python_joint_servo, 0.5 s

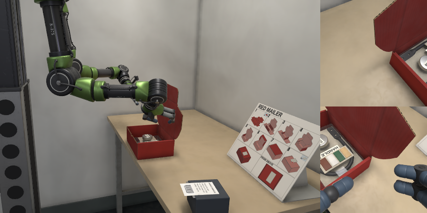R joints 19 -2 93 47 -107 6, 509 -190 204, 58 47 -66, 75 -62 23, 51, tips 0 -34 131, 12 34 133, -12 33 133. L joints 28 2 86 56 -105 10, 531 251 206, 66 -43 -62, -60 -79 -10, 126, tips 0 90 136, 12 -89 137, -12 -89 137. Torso joints 834. Base. Camera 136 -1285 553, 30 92 -24, 95 -30 2
right.servo_j([0.326, -0.031, 1.619, 0.827, -1.863, 0.096])
right.gripper.move(0.051)
right.move_thumb(0.000, -0.034, 0.131)
right.move_index(0.012, 0.034, 0.133)
right.move_middle(-0.012, 0.033, 0.133)
left.servo_j([0.484, 0.031, 1.501, 0.970, -1.839, 0.169])
left.gripper.move(0.126)
left.move_thumb(0.000, 0.090, 0.136)
left.move_index(0.012, -0.089, 0.137)
left.move_middle(-0.012, -0.089, 0.137)
torso.move(0.834)
base.move(0.000, 0.000, 0.000)

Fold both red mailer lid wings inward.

right.servo_j([0.458, -0.050, 1.597, 1.105, -1.798, 0.263])
right.move_index(0.012, 0.035, 0.134)
left.servo_j([0.513, -0.011, 1.540, 1.118, -1.830, 0.234])
left.move_index(0.012, -0.088, 0.138)
left.move_middle(-0.012, -0.089, 0.138)
